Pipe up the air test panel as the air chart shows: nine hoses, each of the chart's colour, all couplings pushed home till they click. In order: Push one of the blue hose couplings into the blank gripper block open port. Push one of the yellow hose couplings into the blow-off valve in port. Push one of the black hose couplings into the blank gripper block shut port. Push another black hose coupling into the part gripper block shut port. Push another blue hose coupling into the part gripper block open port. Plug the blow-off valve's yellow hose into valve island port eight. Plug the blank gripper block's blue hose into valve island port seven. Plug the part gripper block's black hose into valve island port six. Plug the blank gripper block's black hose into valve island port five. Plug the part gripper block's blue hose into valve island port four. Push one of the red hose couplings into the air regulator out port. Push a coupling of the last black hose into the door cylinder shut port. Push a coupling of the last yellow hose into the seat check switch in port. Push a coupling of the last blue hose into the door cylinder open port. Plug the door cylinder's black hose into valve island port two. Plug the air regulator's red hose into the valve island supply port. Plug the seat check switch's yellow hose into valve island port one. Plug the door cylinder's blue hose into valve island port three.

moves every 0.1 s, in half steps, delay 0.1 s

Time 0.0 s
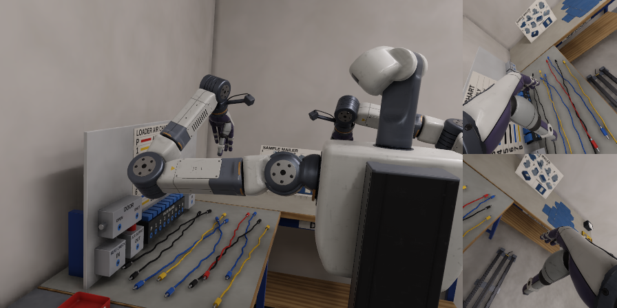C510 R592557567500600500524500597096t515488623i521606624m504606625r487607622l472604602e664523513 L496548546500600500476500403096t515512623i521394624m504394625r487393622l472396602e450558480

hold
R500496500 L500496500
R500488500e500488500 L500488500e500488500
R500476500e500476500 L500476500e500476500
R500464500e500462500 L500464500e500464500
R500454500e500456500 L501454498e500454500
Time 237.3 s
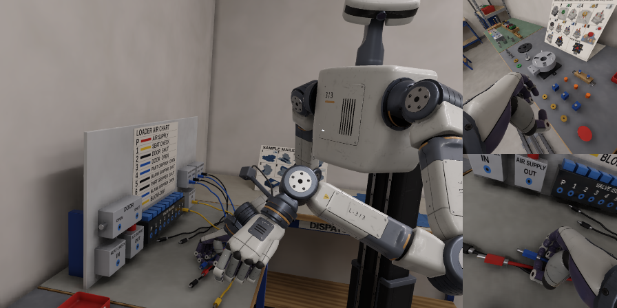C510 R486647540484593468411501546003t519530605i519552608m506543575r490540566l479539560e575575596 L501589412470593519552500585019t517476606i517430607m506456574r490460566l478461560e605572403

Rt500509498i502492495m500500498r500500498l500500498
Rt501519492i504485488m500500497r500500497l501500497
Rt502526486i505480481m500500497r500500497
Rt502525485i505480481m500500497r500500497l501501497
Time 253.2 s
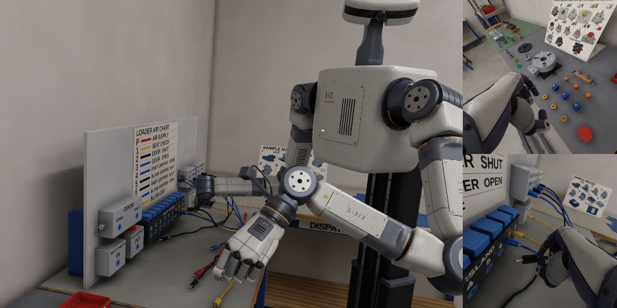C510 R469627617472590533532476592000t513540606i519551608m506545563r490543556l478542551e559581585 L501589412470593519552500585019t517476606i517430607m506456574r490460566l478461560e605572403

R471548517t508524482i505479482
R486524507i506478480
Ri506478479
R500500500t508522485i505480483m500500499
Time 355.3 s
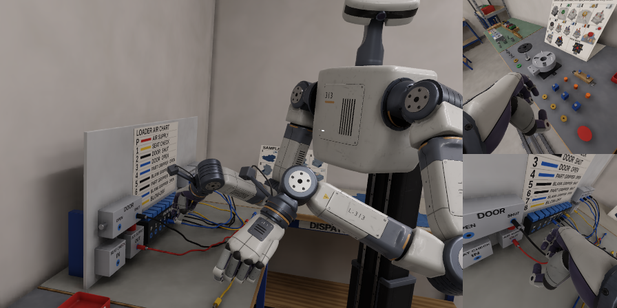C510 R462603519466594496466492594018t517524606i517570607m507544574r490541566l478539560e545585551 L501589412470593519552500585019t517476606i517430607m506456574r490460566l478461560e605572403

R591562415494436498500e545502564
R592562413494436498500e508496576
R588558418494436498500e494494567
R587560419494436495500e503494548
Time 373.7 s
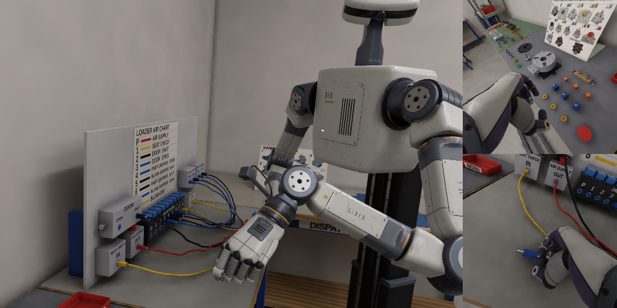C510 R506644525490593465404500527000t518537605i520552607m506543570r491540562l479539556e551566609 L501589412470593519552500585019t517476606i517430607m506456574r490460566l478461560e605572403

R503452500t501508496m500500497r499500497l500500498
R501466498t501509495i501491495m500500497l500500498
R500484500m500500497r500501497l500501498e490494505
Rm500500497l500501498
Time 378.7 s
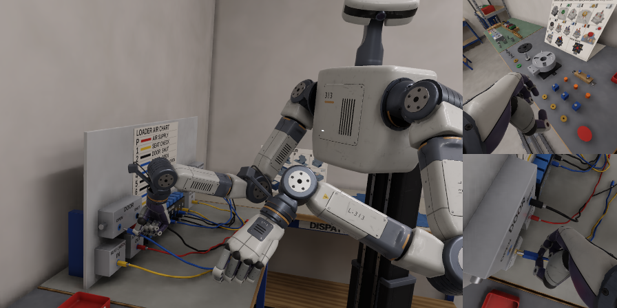C510 R437611505456585470527544586000t517537607i519552608m506545563r490543555l478542550e520574538 L501589412470593519552500585019t517476606i517430607m506456574r490460566l478461560e605572403

hold
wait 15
R493496502
R489494504
R489494504
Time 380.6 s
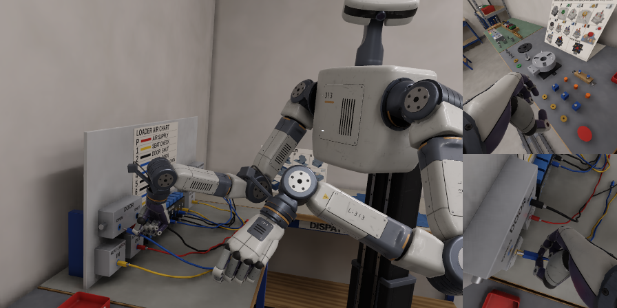C510 R436611505456585470527544586000t517537607i519552608m506545563r490543555l478542550e520574538 L501589412470593519552500585019t517476606i517430607m506456574r490460566l478461560e605572403

R493498502
R493498502
R492498501
R490498502
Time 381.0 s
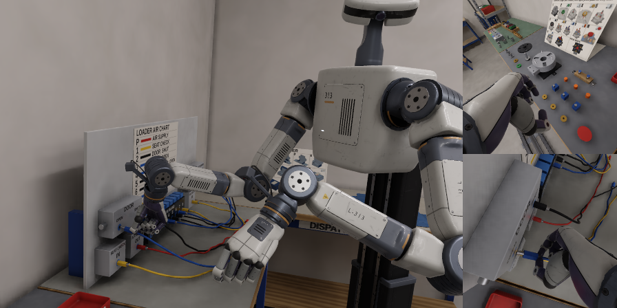C510 R434610506457585470527544586000t517537607i519552608m506545563r490543555l478542550e519573538 L501589412470593519552500585019t517476606i517430607m506456574r490460566l478461560e605572403

R492496501
R492494501
R490490499t502511494i502490493
Rt502513493i502488492
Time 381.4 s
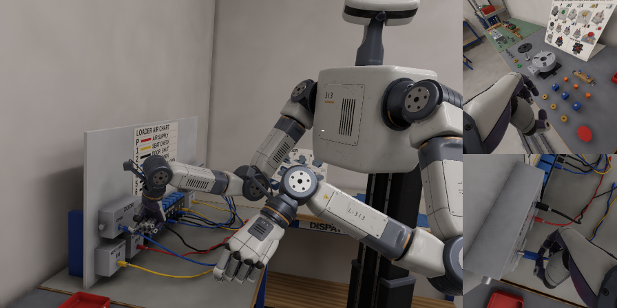C510 R433610505457585470527544586000t517537607i519552608m506545563r490543555l478542550e518572538 L501589412470593519552500585019t517476606i517430607m506456574r490460566l478461560e605572403

R490494502t503515491i503486490
Rt503517490i503484489
Rt503518488i503483487
Rt503520487i504482486
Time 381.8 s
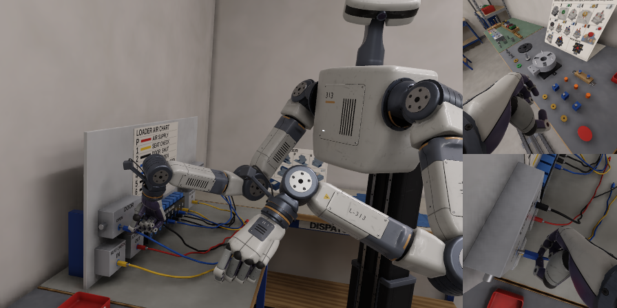C510 R433609505457585470527544586000t517537607i519552608m506545563r490543555l478542550e517572537 L501589412469593519552500585019t517476606i517430607m506456574r490460566l478461560e605572403

R495498503
R502502504
R507506504
R510510504
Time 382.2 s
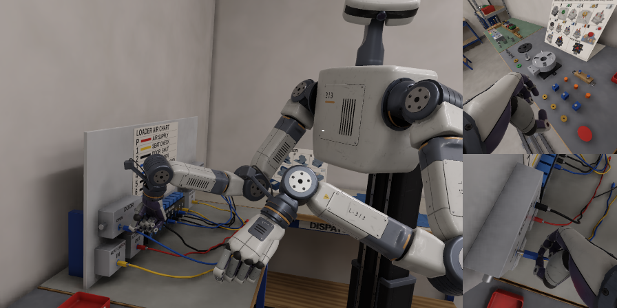C510 R434609505456585470526544586000t517537606i519552608m506545563r490543555l478542550e518572537 L501589412470593519552500585019t517476606i517430607m506456574r490460566l478461560e605572403

R510508501t502516491i503485490m500500499
Rt502511494i502489493
Rt502509495i502490494
hold
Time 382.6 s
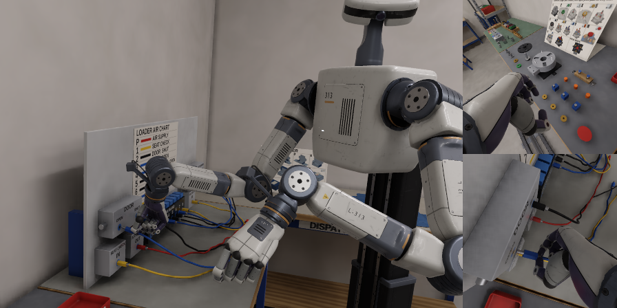C510 R435610506456585470526544586000t517537607i519552608m506545562r490543555l478542550e519573538 L501589412470593519552500585019t517476606i517430607m506456574r490460566l478461560e605572403

hold
Rm500500501
Rt502510495
hold
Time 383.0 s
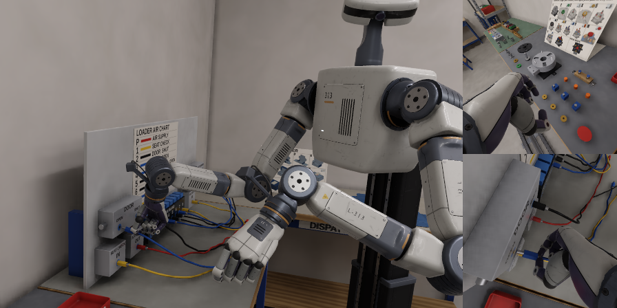C510 R435610506456585470527544586000t517537607i519552608m506545562r490543555l478542550e519573538 L501589412470593519552500585019t517476606i517430607m506456574r490460566l478461560e605572403

R497500497
R495500496
R493500496
R491500498
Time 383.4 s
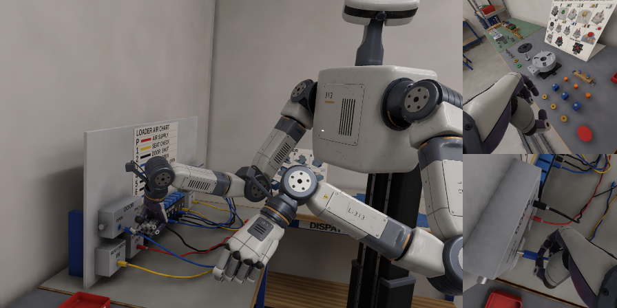C510 R435610505457585470527544586000t517537607i519552608m506545563r490543555l478542550e519573538 L501589412470593519552500585019t517476606i517430607m506456574r490460566l478461560e605572403

R492498501
R493496502
R492494501
R490492499
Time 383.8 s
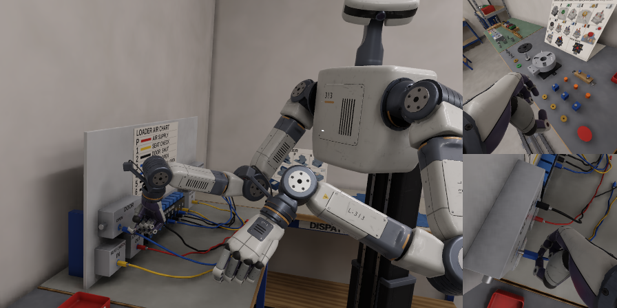C510 R433610505457585470527544586000t517537607i519552608m506545563r490543555l478542550e518572537 L501589412470593519552500585019t517476606i517430607m506456574r490460566l478461560e605572403

Rt502511494
Rt502513493i503488492
Rt502515492i503486491
Rt503517490i504485489
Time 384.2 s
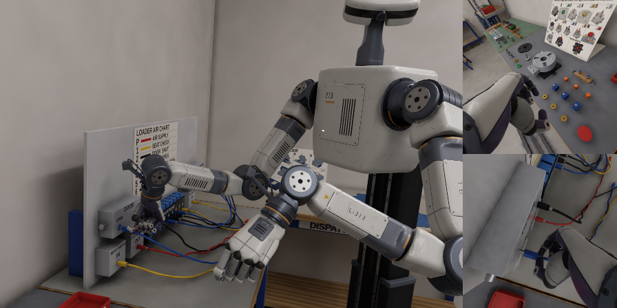C510 R433609505457585470527544586000t517537607i519552608m506545563r490543555l478542550e517571537 L501589412469593519552500585019t517476606i517430607m506456574r490460566l478461560e605572403

Rt503518489i504483488
R492496501t503520487i504482486
R487492502
R480490504
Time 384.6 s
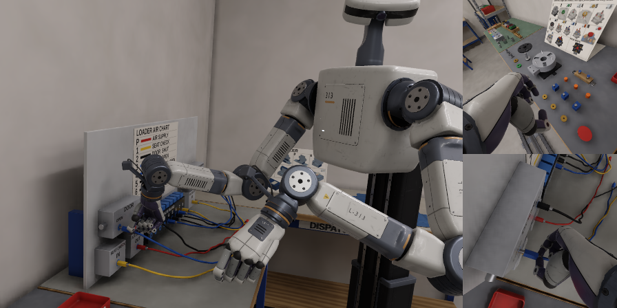C510 R432609505457585470527544586000t517537606i519552608m506545563r490543555l478542550e517571537 L501589412469593519552500585019t517476606i517430607m506456574r490460566l478461560e605572403

R473492506
R471496506
R469498508
R469498508
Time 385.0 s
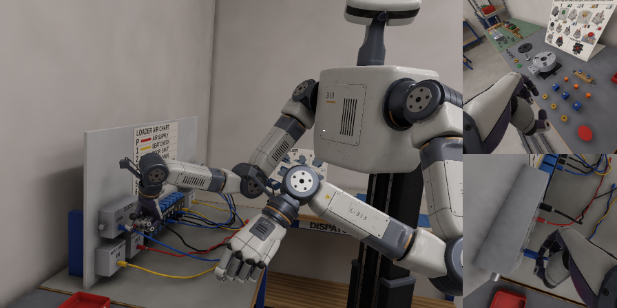C510 R431608505457585470527543586000t517538606i519552608m506545563r490543555l478542550e515570536 L502589412469593519552500585019t517476606i517430607m506456574r490460566l478461560e605572403

hold
R485500505
R495500503
R502502501
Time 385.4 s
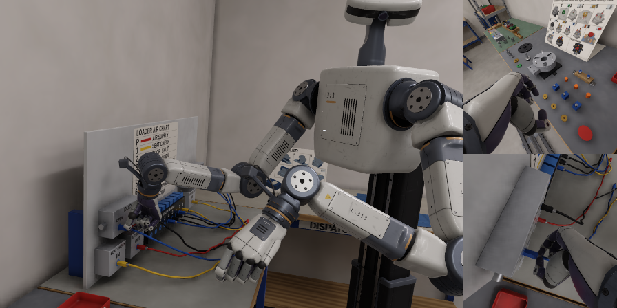C510 R430608505457585470527544586000t517538606i519552608m506545563r490543555l478542550e515570536 L502589412469593519552500585019t517476606i517430607m506456574r490460566l478461560e605572403

hold
hold
hold
Rt503517490i503485489m500500501r500500501l500500501
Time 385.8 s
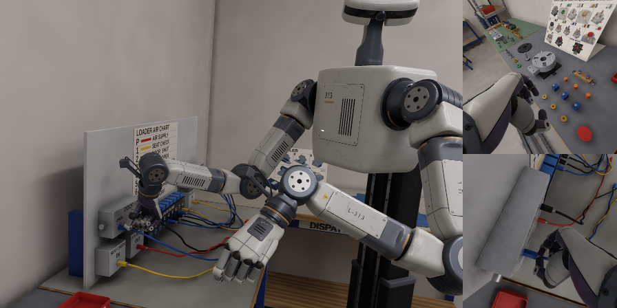C510 R430608505456585470527544586000t517537606i519552608m506545563r490543555l478542550e516570536 L501589412470593519552500585019t517476606i517430607m506456574r490460566l478461560e605572403

Rt502505497i501497496m500499505r500499502
Rt500492500i498512500m500499509r500498505l501498505
Rt500487500i498517500m500501507r500498506l501497508
Rt500487500i497518500m500500506
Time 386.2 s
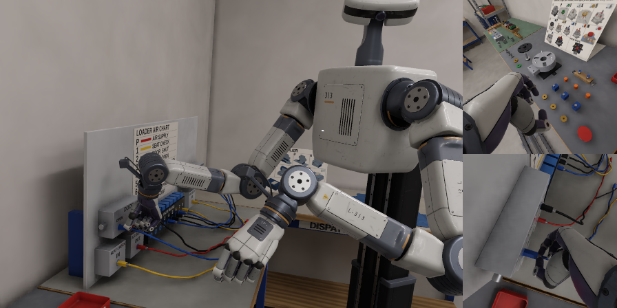C510 R430608505457585470527544586002t517534606i519558607m506544570r490541559l478540554e515570536 L501589412470593519552500585019t517476606i517430607m506456574r490460566l478461560e605572403

Rt500491500i499509500
Rt500497500i500502500r500500502
Rr500500502
R502498501m500500501r500500502
R502494504r500500502
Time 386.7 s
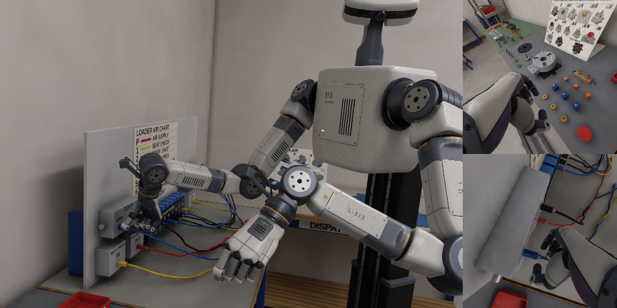C510 R430608505456585470527544586019t517523606i517571607m506544574r490541564l479539559e516570536 L501589412470593519552500585019t517476606i517430607m506456574r490460566l478461560e605572403

R503486508503500500500
R508478509510500498500
R516466509517500499500r500500501e490494505
R523458507524498503500
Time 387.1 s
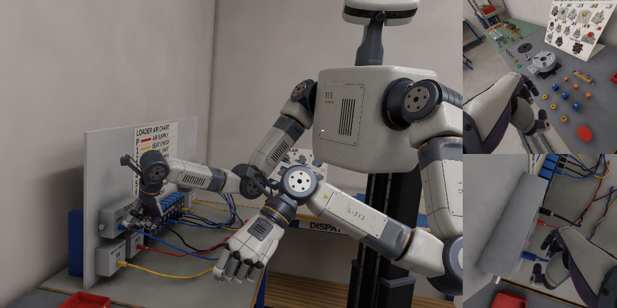C510 R431606507457586472527541587019t517523606i517570607m506544575r490541565l479539559e515570537 L501589412470593519552500585019t517476606i517430607m506456574r490460566l478461560e605572403

R534450516525488511500
R553448531518470519500
R565452562514458512500
R564468599514454496500e548536612
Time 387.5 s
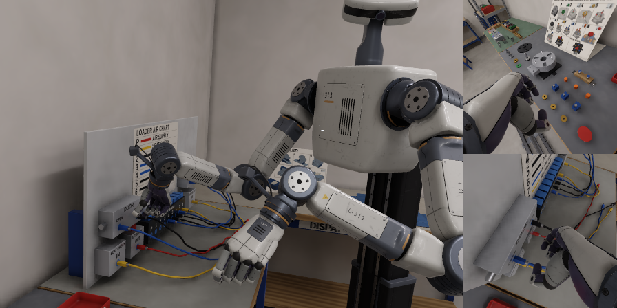C510 R438596510453586481516529594019t517523606i517570607m506544575r490540566l479539559e518573543 L501589412470593519552500585019t517476606i517430607m506456574r490460566l478461560e605572403

R552482626516456485500e552528602
R547492634519458482500e555520601
R545494633519462487500
R548496636518464497500
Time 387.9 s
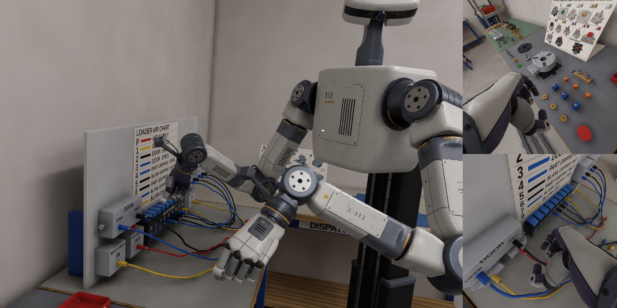C510 R450591532465591478488519597019t517523606i517570607m506544575r490540566l479539559e529579564 L501589413470593519552500585019t517476606i517430607m506456574r490460566l478461560e605572403

R550496640516466503500
R551496641515466508500
R548494630515468508500e602448641
R541492614515472508500
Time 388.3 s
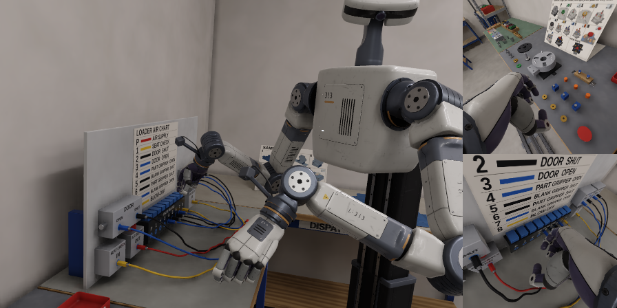C510 R460591560470593480464508593019t517523606i517570607m506544575r490540566l479539559e546577592 L501589412470593519552500585019t517476606i517430607m506456574r490460566l478461560e605572403

R528492578510480506500
R514496536
hold
R498500499500500500500
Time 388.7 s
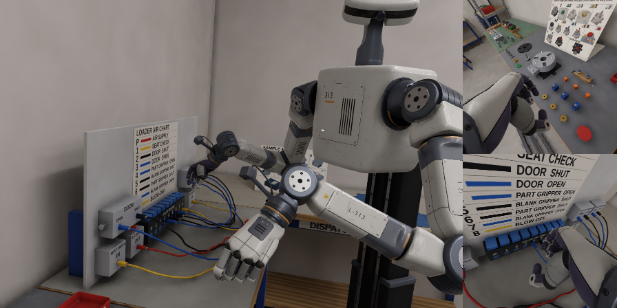C510 R467589576469593482451500587019t517523606i517570607m506544575r490540566l479539559e561567609 L501589412469593519552500585019t517476606i517430607m506456574r490460566l478461560e605572403

hold
hold
hold
hold
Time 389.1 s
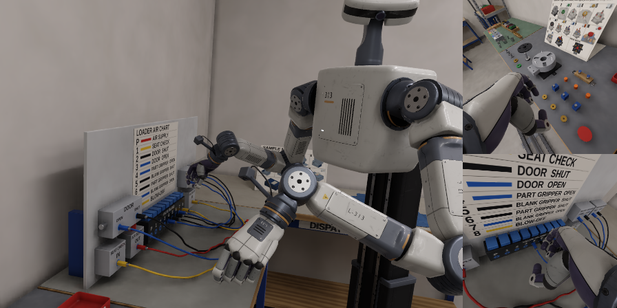C510 R467589576469593482450500587019t517523606i517570607m506544575r490540566l479539559e561567609 L501589412470593519552500585019t517476606i517430607m506456574r490460566l478461560e605572403

B499500498
B499499493
B498497486
B496494478
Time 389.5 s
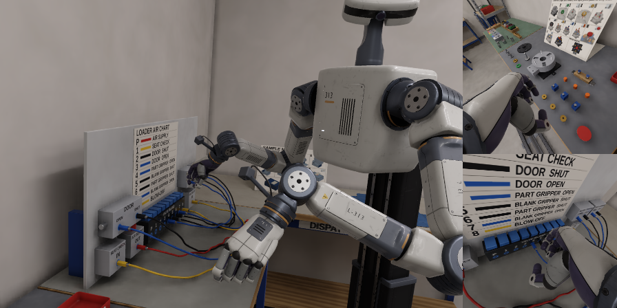C510 R468589577469593482451500587019t517523606i517570607m506544575r490540566l479539559e562567609 L501589413470593519553500585019t517476606i517430607m506456574r490460566l478461560e605572404

B494492470
B493490462
B492489455
B491486448
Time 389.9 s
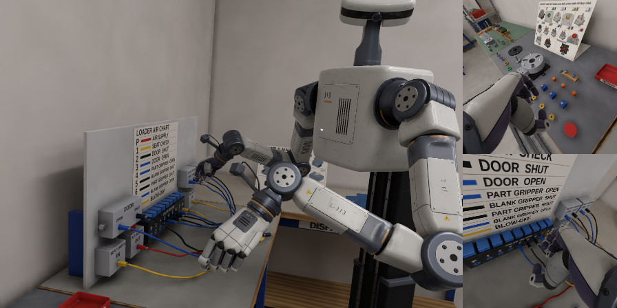C510 R474589592467593485458500591019t517523606i517570607m506544575r490540566l479539559e571567616 L494589425471593521559500580019t517476606i517430607m506456574r490460566l478461560e597572407

B491484442
B490481437
B490479432
B490476426
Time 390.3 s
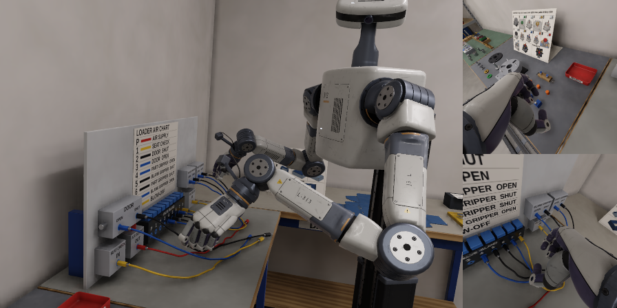C510 R493589622465593491476500597019t517523606i517570607m506544575r490540566l479539559e595567630 L481589455476593526573500568019t517476606i517430607m506456574r490460566l478461560e577572420

B491474422
B492471419
B493469416
B494468413
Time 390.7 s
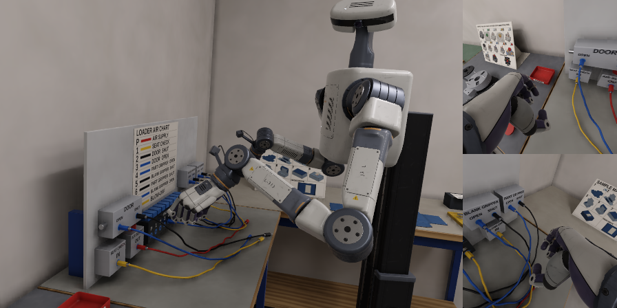C510 R517589652464593498495500600019t517523606i517570607m506544575r490540566l479539559e615567638 L473589490481593530585500553019t517476606i517430607m506456574r490460566l478461560e562572435

B496467413
B498466411
B501466411
B503467412
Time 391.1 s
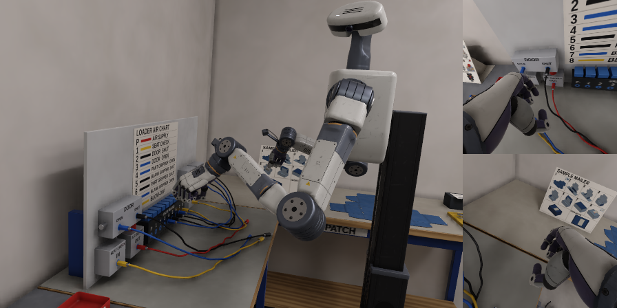C510 R557589687465593508523500597019t517523606i517570607m506544575r490540566l479539559e651567647 L470589544491593534596500527019t517476606i517430607m506456574r490460566l478461560e538572471

B504468413
B506469416
B508471419
B509473422
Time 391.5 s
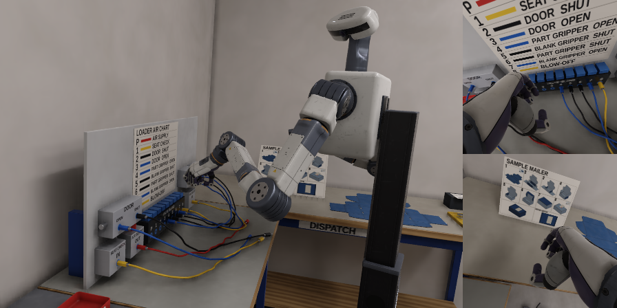C510 R591589707467593515544500590019t517523606i517570607m506544575r490540566l479539559e671567647 L475589586498594535600500505019t517476606i517430607m506456574r490460566l478461560e527572495

B510476427
B510479433
B510481437
B510484443
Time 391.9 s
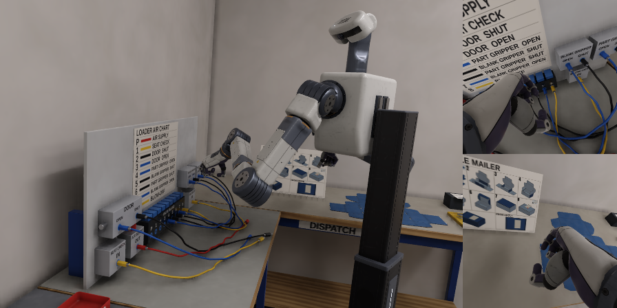C510 R626589719471593522562500579019t517523606i517570607m506544575r490540566l479539559e691567644 L487589625506594535599500484019t517476606i517430607m506456574r490460566l478461560e518572525

B509487450
B508489456
B507491463
B505493471
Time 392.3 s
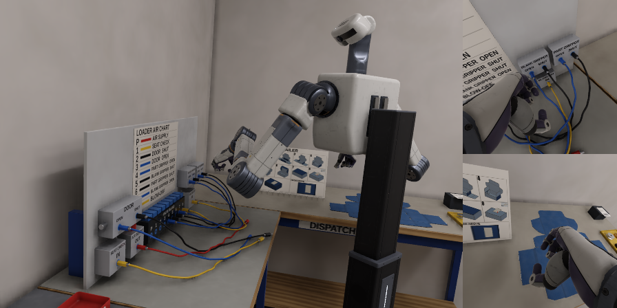C510 R649589722475593526573500569019t517523606i517570607m506544575r490540566l479539559e703567638 L498589651511594534595500469019t517476606i517430607m506456574r490460566l478461560e514572547

B504495479
B503497486
hold
hold
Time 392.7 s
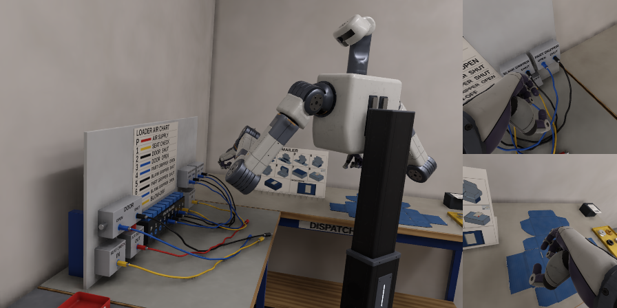C510 R660589723477593528577500563019t517523606i517570607m506544575r490540566l479539559e707567635 L504589661513593533593500463019t517476606i517430607m506456574r490460566l478461560e513572557

hold
hold
hold
hold
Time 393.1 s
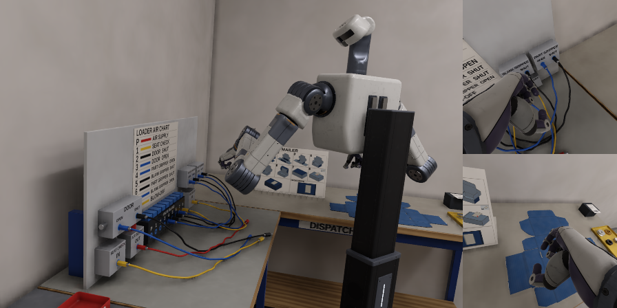C510 R660589722477593528577500563019t517523606i517570607m506544575r490540566l479539559e708567635 L504589661513593533593500463019t517476606i517430607m506456574r490460566l478461560e513572557

L516516476500508500500t500495500i500504501
L534534450500516500500
L553554422500524500500i500505500
L564564410500528500500t500498500i500504500e509472380
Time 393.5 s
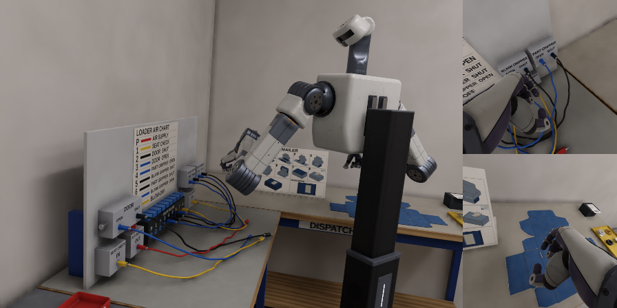C510 R660590723477593528577500563019t517523606i517570607m506544575r490540566l479539559e708567635 L507592657515594532591500458014t517473606i517433608m506456574r490460566l478461560e513571550

L570570402500530500500e509456375
L572572401501532498500t500498500e508446382
L572572403501532498500t500498499i501505498l501500499e509442393
L572572403498532499500t500499500i500500499l501500500
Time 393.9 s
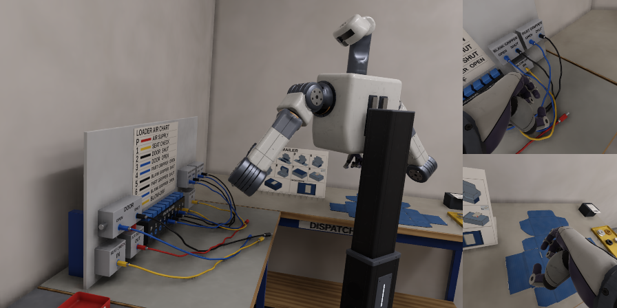C510 R660589722477593528577500563019t517523606i517570607m506544575r490540566l479539559e708567635 L520605638521593529581500441009t517471606i518436608m506456574r490460566l478461560e515564527

L570572405498532499500i500499500
L569576406500530500500
L560588414501528498500
L550598425501524498500
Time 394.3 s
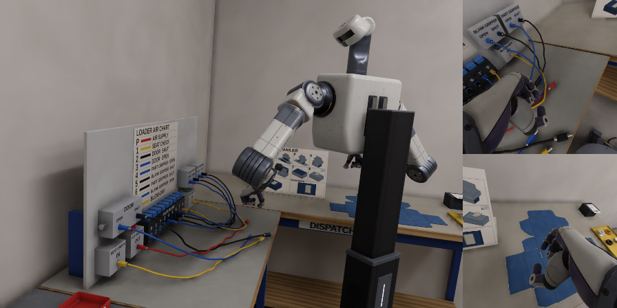C510 R660589722477593528577500563019t517523606i517570607m506544575r490540566l479539559e708568635 L536622616527593523564500423008t517469606i518437608m506456574r490460566l479461560e520552507

L531590453500514500500
L517572480
L507540498
L500516503
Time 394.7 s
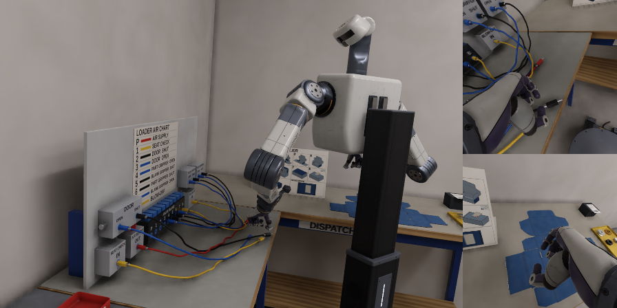C510 R660589722477593528577500563019t517523606i517570607m506544575r490540566l479539559e708568635 L542639607529593521557500418008t517470606i518437608m506456574r490460566l479461560e527555506

hold
hold
hold
hold
L499518507500502500500e491508513
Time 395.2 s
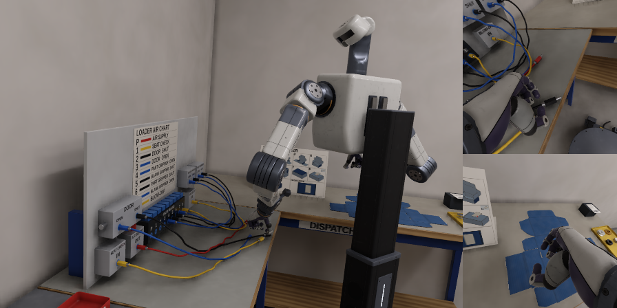C510 R660589722477593528577500563019t517523606i517570607m506544575r490540566l479539559e708568635 L542640608529593521557500418008t517470606i518437608m506456574r490460566l479461560e527555506

L498536511500504500500e493518523
L498542511e500522521
L499534504e509518514
L502518501e509510505
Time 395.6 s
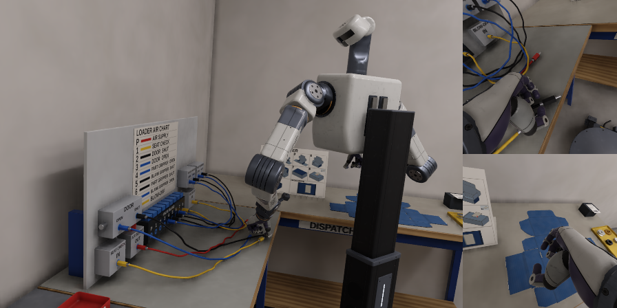C510 R660589722477593528577500563019t517523606i517570607m506544575r490540566l479539559e708568635 L542645609530593520556500417008t517470606i518437608m506456574r490460566l479461560e526558509

L501506498e504502501
Le502502501
hold
L500504500500500497500
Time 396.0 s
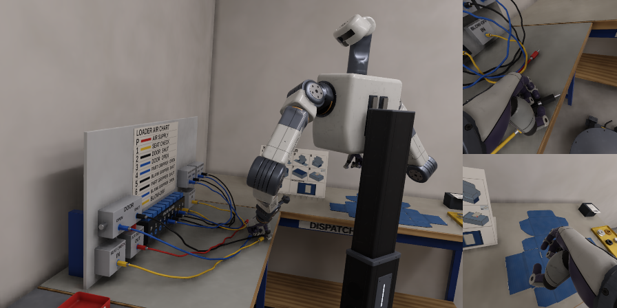C510 R660589722477593528577500563019t517523606i517570607m506544575r490540566l479539559e708567635 L542647609529594520556501417008t517470606i518437608m506456574r490460566l479461560e527559510

Ll500499500
hold
hold
hold
